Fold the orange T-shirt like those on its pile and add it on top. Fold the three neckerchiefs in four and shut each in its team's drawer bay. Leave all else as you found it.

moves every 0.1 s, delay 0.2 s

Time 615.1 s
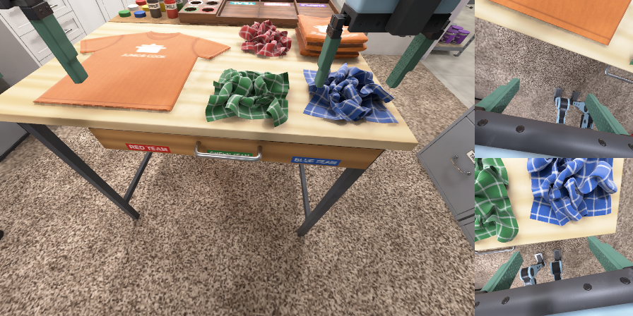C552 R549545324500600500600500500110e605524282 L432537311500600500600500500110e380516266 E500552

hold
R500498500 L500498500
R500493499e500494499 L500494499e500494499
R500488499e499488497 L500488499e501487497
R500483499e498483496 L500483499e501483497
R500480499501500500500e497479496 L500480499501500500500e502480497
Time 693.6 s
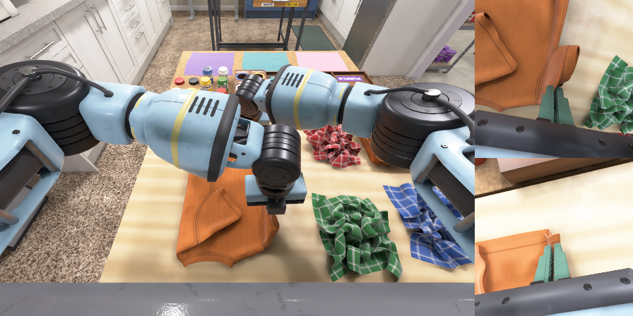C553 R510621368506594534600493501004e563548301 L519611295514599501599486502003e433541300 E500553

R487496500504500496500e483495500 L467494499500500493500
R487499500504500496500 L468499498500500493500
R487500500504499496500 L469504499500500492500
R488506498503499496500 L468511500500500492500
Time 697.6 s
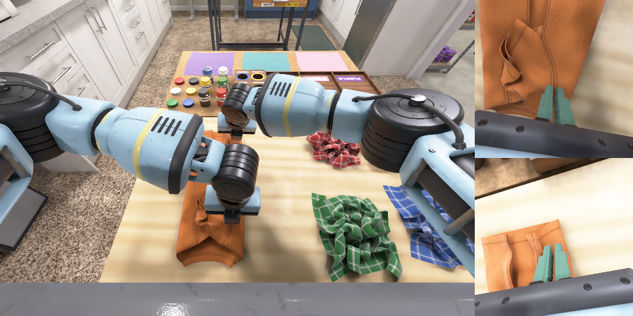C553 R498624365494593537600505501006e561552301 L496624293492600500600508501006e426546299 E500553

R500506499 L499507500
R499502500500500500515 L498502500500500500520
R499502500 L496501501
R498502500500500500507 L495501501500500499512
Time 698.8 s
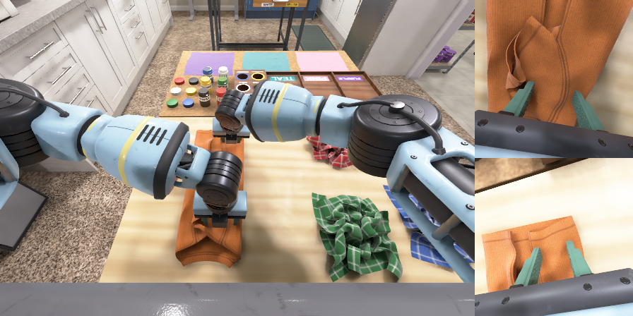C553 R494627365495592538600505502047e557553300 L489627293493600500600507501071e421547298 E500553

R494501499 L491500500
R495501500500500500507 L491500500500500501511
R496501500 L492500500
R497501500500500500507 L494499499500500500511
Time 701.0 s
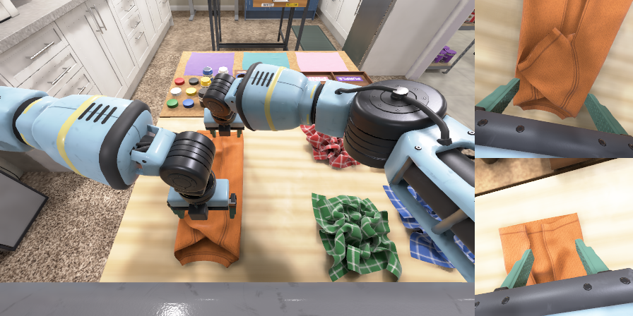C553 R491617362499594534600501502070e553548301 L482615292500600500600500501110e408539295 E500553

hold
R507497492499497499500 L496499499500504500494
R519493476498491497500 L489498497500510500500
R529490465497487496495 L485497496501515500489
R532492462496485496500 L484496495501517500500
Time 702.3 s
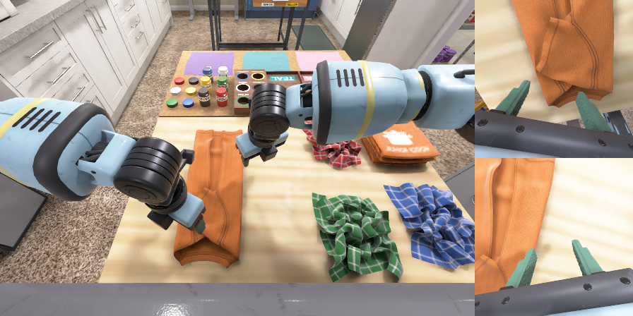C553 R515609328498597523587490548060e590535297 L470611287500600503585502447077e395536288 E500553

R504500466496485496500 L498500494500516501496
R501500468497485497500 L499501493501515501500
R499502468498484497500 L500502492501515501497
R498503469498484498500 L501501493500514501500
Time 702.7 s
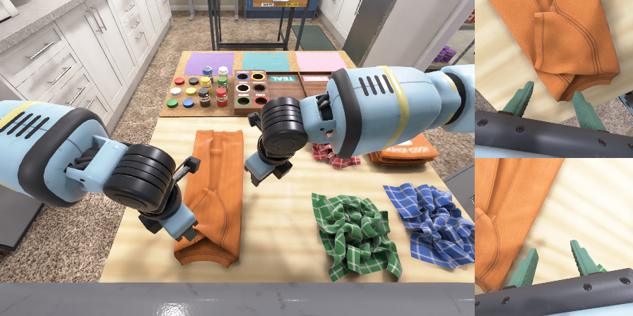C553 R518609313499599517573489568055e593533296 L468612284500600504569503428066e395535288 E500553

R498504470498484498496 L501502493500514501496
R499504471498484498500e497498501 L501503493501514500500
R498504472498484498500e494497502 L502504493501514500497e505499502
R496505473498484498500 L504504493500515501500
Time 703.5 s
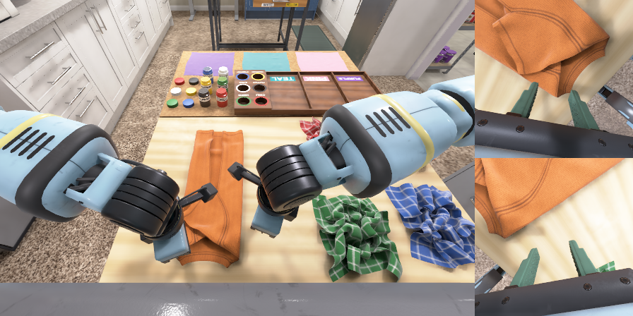C553 R516613288498599511531490594051e587534298 L471614278500600506531506405052e400535291 E500553

R486509476498484498495 L510505492501515500496
R483509476498484498500 L511505493500514500500
R486507481498488498500e474503504 L509504494500511501500
R493504491499494499500 L504502497
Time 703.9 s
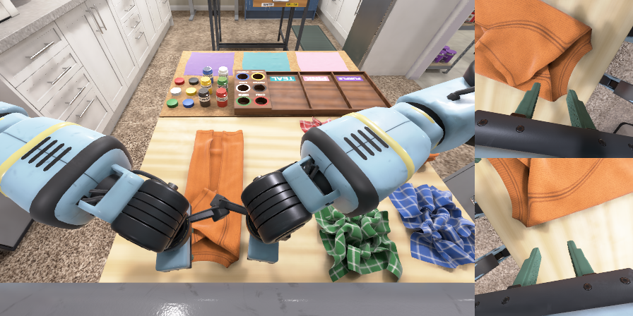C553 R510616277499600508507492599045e577537300 L475617275500600507509507401045e406537294 E500553

hold
hold
hold
B501503500
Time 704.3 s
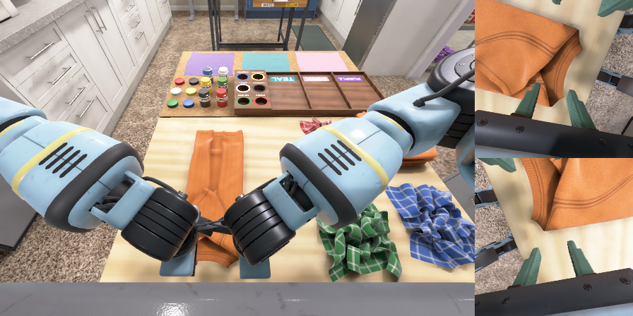C553 R508618273500600507498493600045e573537301 L476618274500600507501507400045e408537295 E500553

B502509501
B504517501
B505521502
B505520502
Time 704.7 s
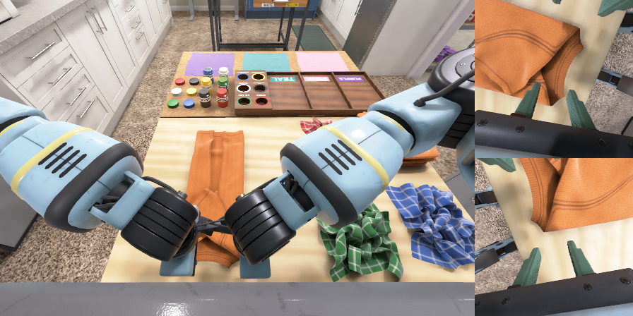C553 R507618273500600507498493600045e572537301 L476618274500600507502507400045e406537295 E500553

B504513501
hold
hold
hold
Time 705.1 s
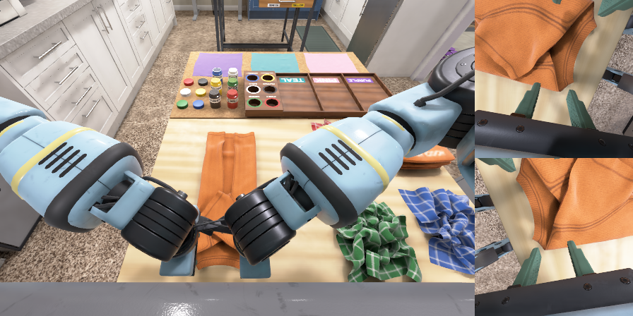C553 R508618273500600507499493600045e574537301 L477618274500600507502507400045e409537294 E500553

hold
hold
hold
hold
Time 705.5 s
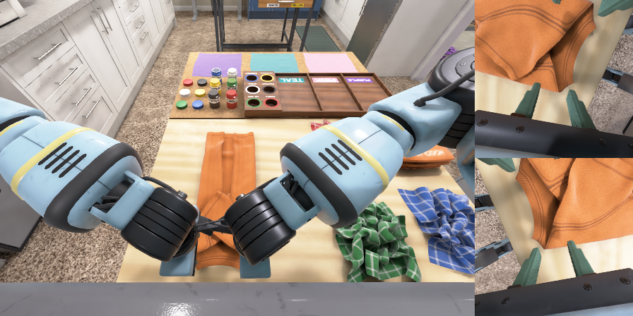C553 R508618273500600507498493600045e574537301 L476618274500600507502507400045e408537295 E500553

R499508501 L500507499
R497515502 L500514499
R497516502 L500515500
R498514501 L500513501500501500500
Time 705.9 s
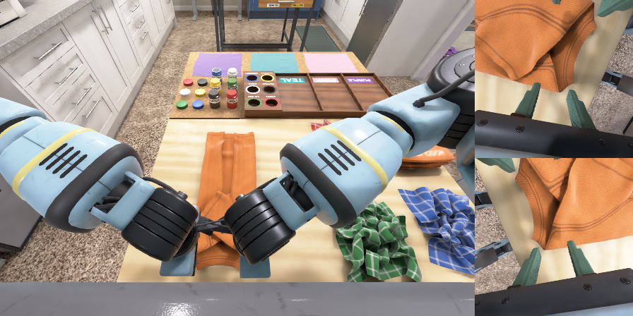C553 R507619274500600507498493600045e573538301 L476619274500600507502507400045e408538295 E500553

R499513499501501500500 L500513501
R499512499 L500513501
R499510500500500500500 L500510500
R500507500 L500507500
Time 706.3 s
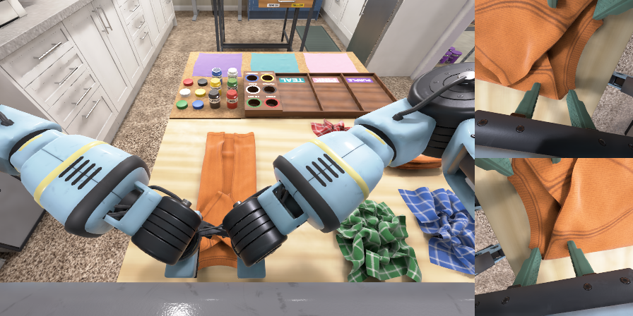C553 R506627274500600507499493600045e571544301 L476626274500600507501507400045e409544295 E500553

hold
L500501500
hold
R501504500500500500495 L500501500500500500495
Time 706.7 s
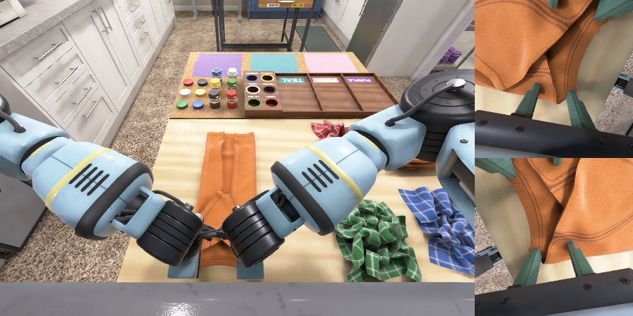C553 R506628274500600507499493600045e571545301 L476628274500600507501507400045e409545295 E500553

hold
R501503501
L500501501
R501503502501501499495 L500501501500500500495
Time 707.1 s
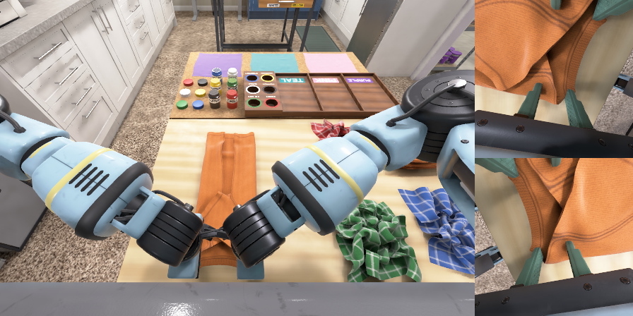C553 R506628274500600506499494600040e571545301 L476628274500600507501507400040e409545295 E500553

hold
L500502501
hold
R501503502501500500495 L500501501500500500495
R501503503
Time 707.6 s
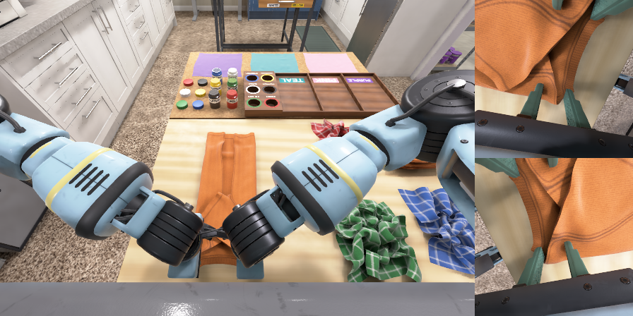C553 R506628274500600507499493600036e571545301 L477628274500600507501507400035e409545295 E500553

R501503503500500500494 L500502502500499500494
R501503503 L500502503
R501503503500500499494 L500502503500500500495
R501503503 L500502504
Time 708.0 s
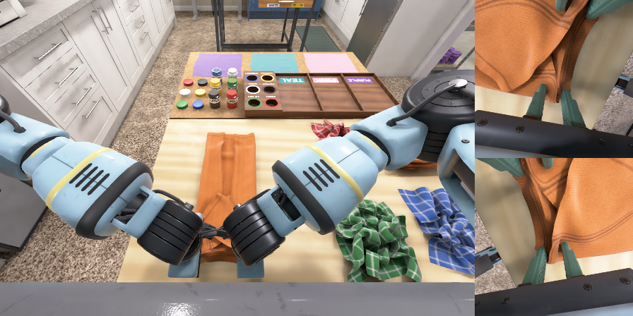C553 R506628275499600507499493600026e572545301 L477628275500600507501507400025e409545295 E500553

R501502503501500499494 L500502503500500500494
R501502504 L500502504
R501503504500500500495 L499502503500500500494
R502503504 L499502504
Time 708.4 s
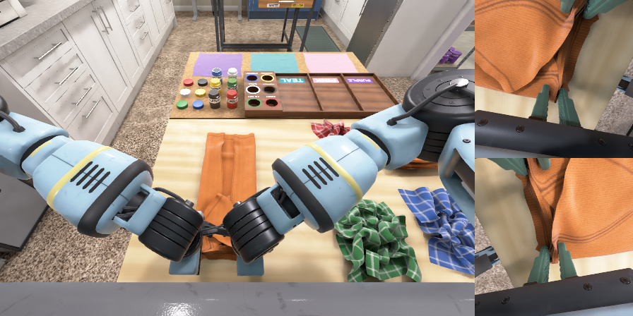C553 R506628276500600507499493600016e572545301 L477628276500600507501507400016e409545295 E500553

R502503504500501500496 L500503504500500500497
R501502504 L500502504
R501503505 L499502504
R501503505 L499502506
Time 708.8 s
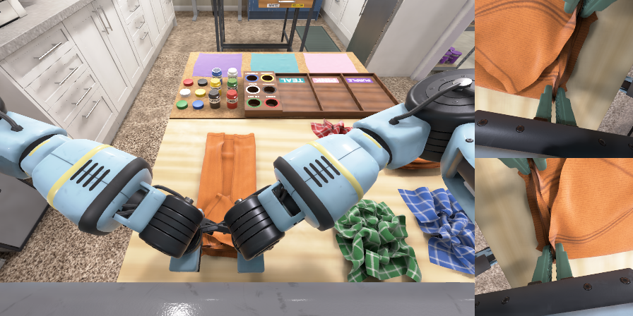C553 R507628277499600507499493600008e573545301 L477628277501600508501508400008e408545295 E500553

R501503504 L499502505
hold
hold
L500502502
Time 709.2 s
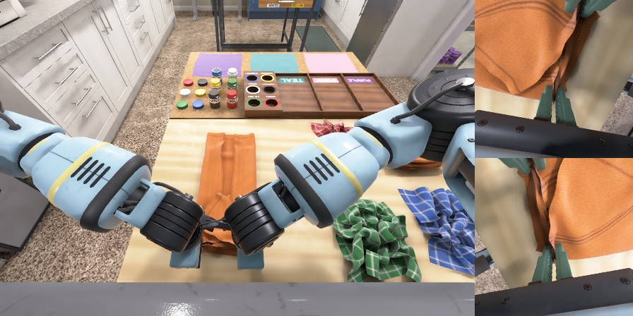C553 R507628278499600507499493600008e573545301 L477628278501600507501507400008e408545295 E500553

R501497504 L499496505
R501488509499500499500e503487500 L499486509499500501500e497485499
R501480512 L499478512e495479498
R501476513 L500476514499500500500e494479497
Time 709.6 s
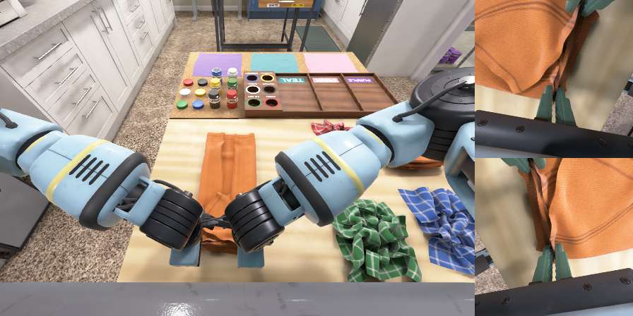C553 R507626280500600507499493600007e574542301 L476626280500600507501507400007e407542294 E500553

R500478514 L500478516499500500495
R499480517499500500500 L501479518
R499482521 L501480520499500500500
R499483523498500500500 L502482521
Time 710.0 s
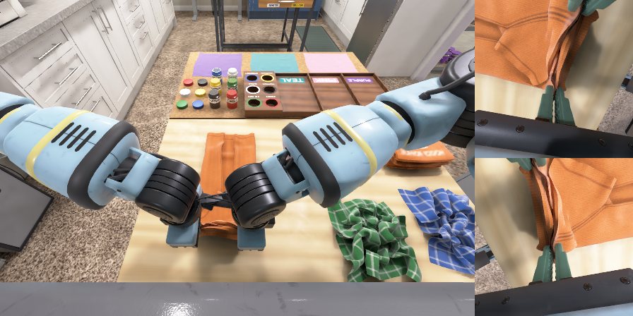C553 R507618285500600506499494600007e576537301 L476617286500600506501506400005e405536293 E500553

R500483525 L502483523499500500500
R502484528499500500500 L501485527498500500500
R503486530498500500500e506493498 L501485531498500500500
R501486532e502494499 L502486533e503493501
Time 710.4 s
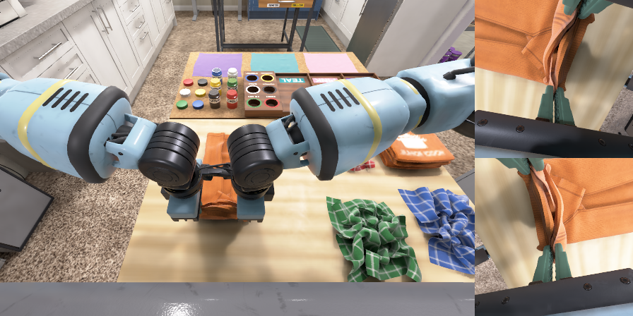C553 R507609297500600504499496600007e581532299 L477608298500600503501503400005e403530292 E500553

R500489533499500500500e499497500 L502489532499500500500e506494502
R500492533499500500500e497499500 L502491532498499500500e507497504
R500496533499500500500e496502501 L501496532
R501500533e493504502 L501501532500500500500
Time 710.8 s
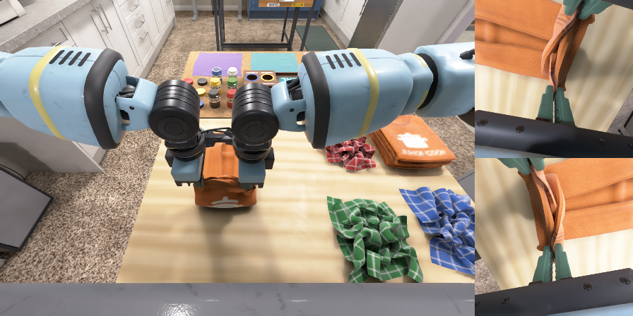C553 R507604312500600501499499600007e581530299 L478603312500600500501500400005e406528292 E500553

R501504533 L501505532
R500503534 L501505533
R500505534500500500500 L501508533
R501506533 L501510533
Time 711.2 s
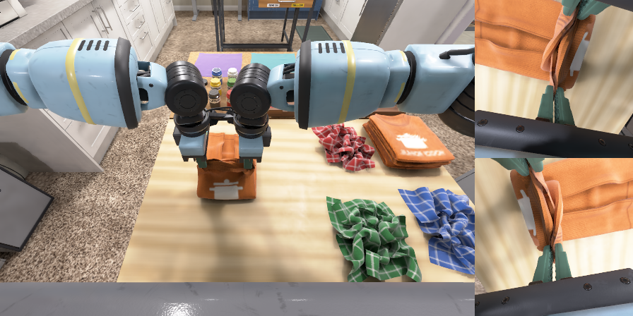C553 R507605327500600500499500600007e578533300 L478604326500600500501500400005e410531295 E500553

R502507531 L501509531e515506505
R503508529 L500507528
R502509525501500500500 L500506525
R501509522 L500508522501500500500
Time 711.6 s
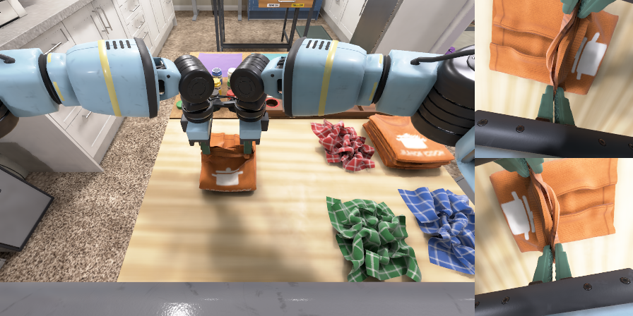C553 R508608341500600499499501600007e572538301 L478608340500600500501500400005e416535297 E500553

R501511521502500500500 L500509521502500500500
R502513520e488507501 L500512520
R502514519502500500500 L500514519502500500500
R501514517 L501515517
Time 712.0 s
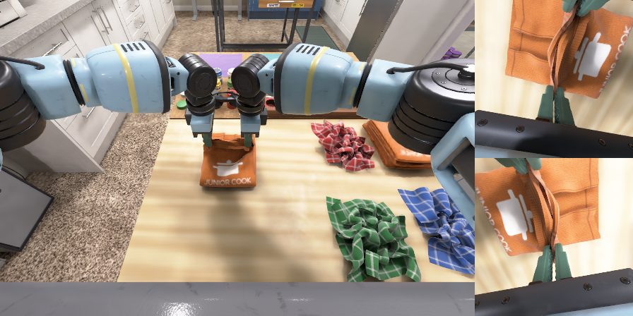C553 R508613350500600501499499600007e567542302 L478612349500600501501501400005e422540299 E500553

R500516515502500500500 L501516515
R500518512 L500518513501500500500
R500514509 L499514509502500500500
R500507504501500500500 L500507504
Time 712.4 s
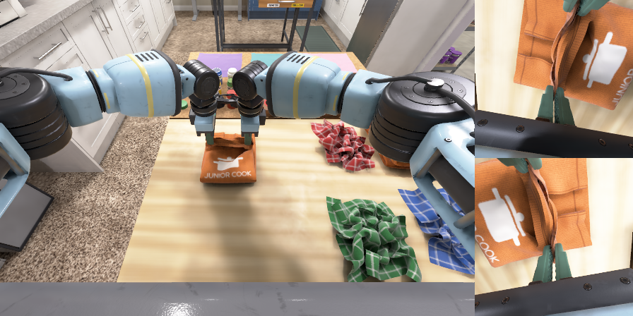C553 R508620356500600503499497600007e561547301 L478619356500600503501503400005e427545300 E500553

hold
hold
hold
hold
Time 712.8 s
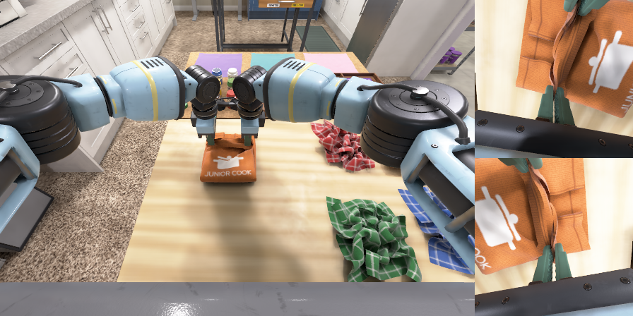C553 R508621357500600504499496600007e560548301 L478621357500600504501504400005e428546300 E500553

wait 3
R500501504503500500507 L500501504502500500514
R500501507506500500521 L500502507505500500523e500496500
R500502508507500500500 L500503509507500500500
R500502509507500500500 L500502511507500500500
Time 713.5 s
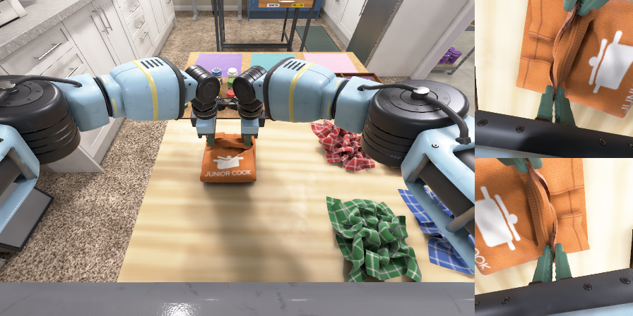C553 R508622359500600507499493600018e561548301 L478621358500600506501506400019e428546300 E500553

R500503511506500500500 L499502511507500500500
R499502513506500500500 L499501513507500500500
R499501514507500500500 L499501515507500500500
R500500515507500500500 L500502516506500500500
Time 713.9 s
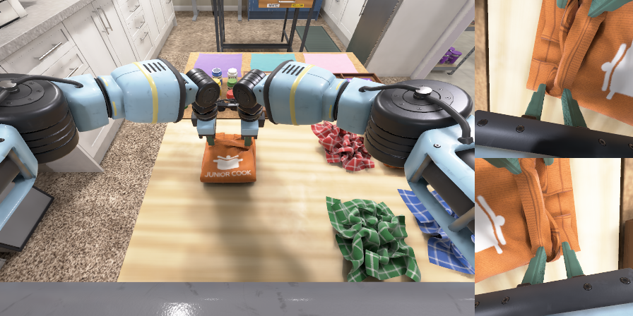C553 R509623363500599516499484599028e561549301 L478622363500599517501517401028e428546300 E500553

R501500516507500500500 L501501517506500500500
R501501516506500500500 L501501516507500500500
R500501515506500500500 L500501515507500500500
R499501512507500500500e496498500 L499501513506500500500
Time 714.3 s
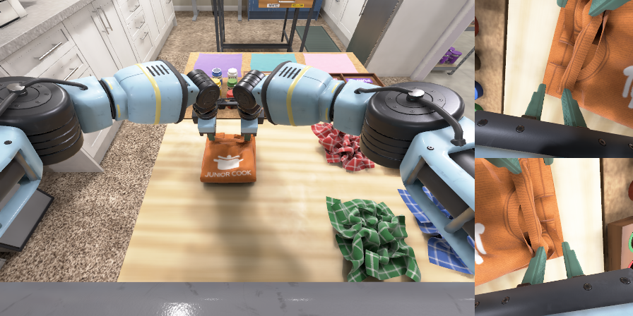C553 R508623370500596526499474596028e559550301 L478623370500597526501526403028e430548300 E500553

R499501509507500500500e499497501 L499501510507500500500
R499500506506500500500 L500500506507500500500
R501498502 L500496502503500500500
R502491499 L499490500500500500500
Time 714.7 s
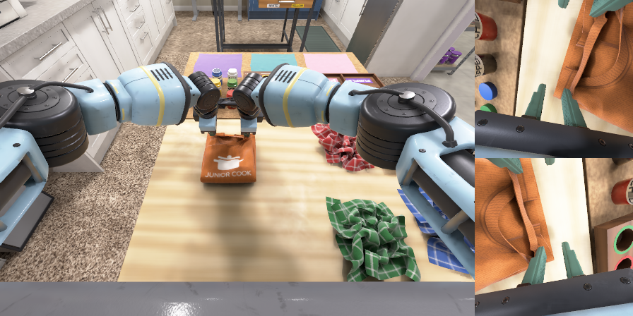C553 R508623375500593536499464593028e559549301 L478624375500593536501536407028e430548300 E500553

R504486495499500500500 L497486496e494487500
R505481491498500500500 L495481492498500500500e489483499
R507477488498500500500 L493476489498500500500e484481498
R508477487498500500500 L492477488498500500500
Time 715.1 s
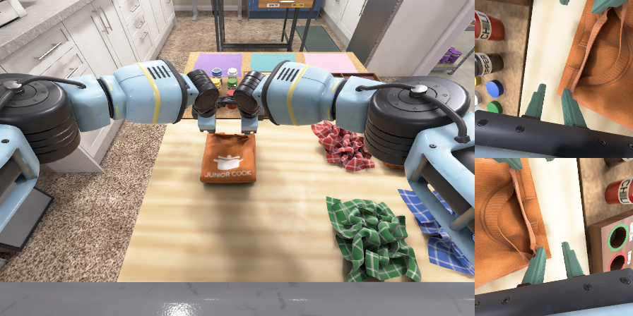C553 R509619373500593536499464593028e563545301 L477619374500593536501536407028e427543299 E500553

R506486491 L495485492
hold
hold
hold
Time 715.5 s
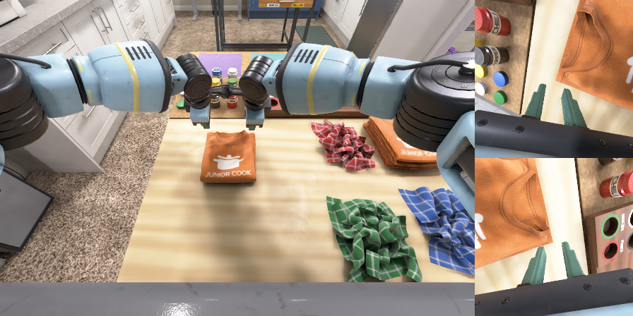C553 R512611369500594535499465594028e569540302 L474610370500594535501535406028e422538299 E500553

R499499481499500500505e509491499 L500499480499500500504
R497499462498500500509e517486498 L501498461498500500509
R497498456498500500500e518487497 L501498455498500500500
R497499458497500500504e515490497 L502501457497500500504
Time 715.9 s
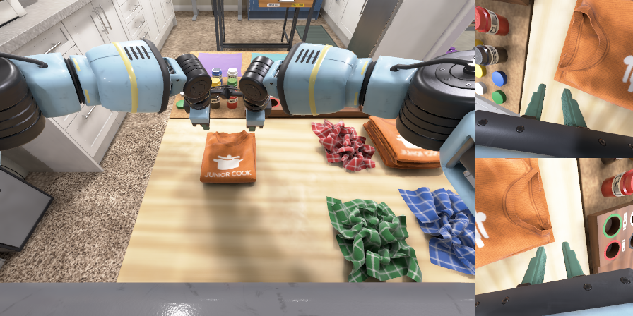C553 R512611363500594533499467594037e572536301 L474610364500594534501534406036e417535297 E500553

R497499463e510491498 L503502461497500500500
R497502464497500500504e509494498 L502504463497500500504
R497500469497500500500e507495498 L503501469497500500500
R497500474497500500500e503496499 L503501474
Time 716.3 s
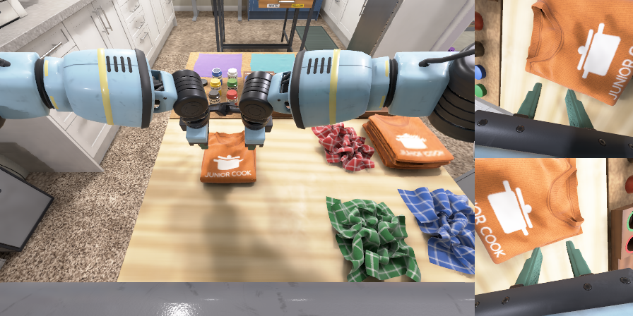C553 R510611348500595531499469595041e577533300 L475611348500595531501531405041e412532296 E500553

R498503478 L503502477498500500500
R498505480498500500506 L502504480498500500506
R497506482498500500500 L502505482498500500500
R497509484498500500500 L502510483498500500500
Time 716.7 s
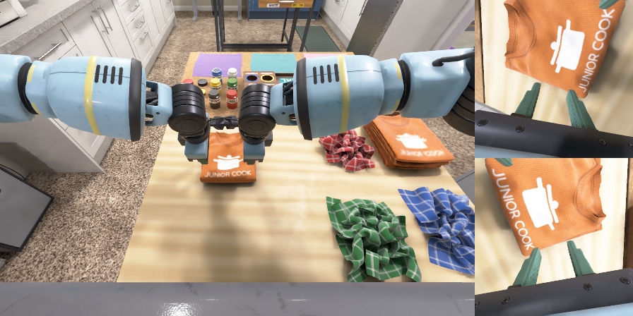C553 R509612335500596528499472596050e579532300 L477611335500596528501528404050e409531294 E500553

R498513486498500500500 L502513486498500500500
R498515489498500500505 L502516489498500500505
R498517491 L501517491498500500500
R498518493499500500500 L500517493e504506502
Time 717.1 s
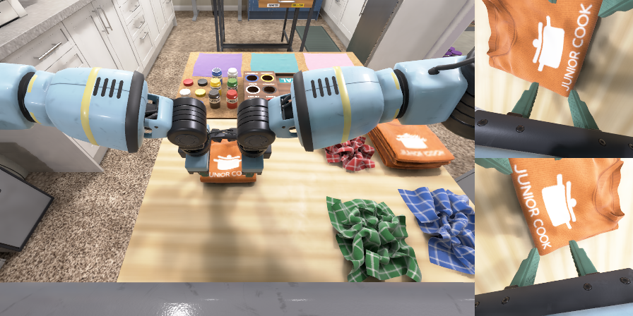C553 R509615329500597525499475597051e579534300 L478615329500597525501525403051e409533295 E500553

R499511497499500500500 L500511496499500500500e503503501
R500503499
hold
hold
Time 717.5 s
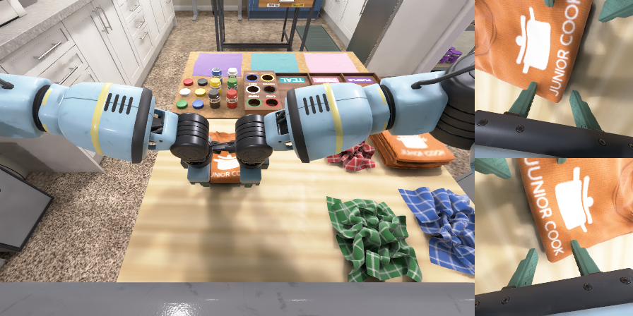C553 R508622326500597524499476597056e578538300 L478622326500597523501523403056e410536295 E500553

R501506500 L500506500
R501511499 L500512500
R501513500 L500514500
R500511501 L500511501
